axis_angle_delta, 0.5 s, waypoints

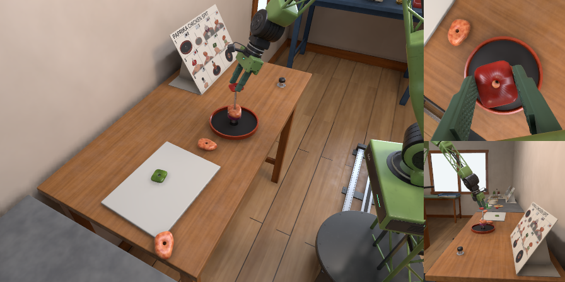R 723 -124 189, 38 22 -90, 50 -87 0, 45. Base. Camera 598 825 815, 16 -71 -69, -98 -21 -1

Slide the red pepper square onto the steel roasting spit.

position: 0.0 0.0 -4.4; rotation: 0.21 -0.98 0.00 0.5; gripper: 4.1
base: 0.0 0.0 0.0
